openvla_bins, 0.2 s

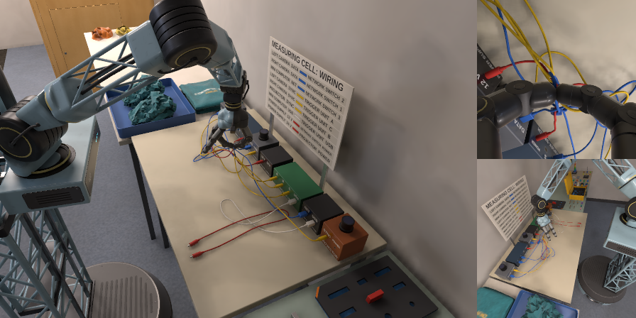R -21 -48 1316, -1 79 62, -100 -5 4, 0, tips 0 -12 159, 30 106 172, 0 8 161, -30 95 176. Base. Camera 909, 1 -79 -62

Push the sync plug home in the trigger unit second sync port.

129 128 126 128 131 130 1 128 128 128 128 128 128 128 128 128 128 128 128 128 128 128
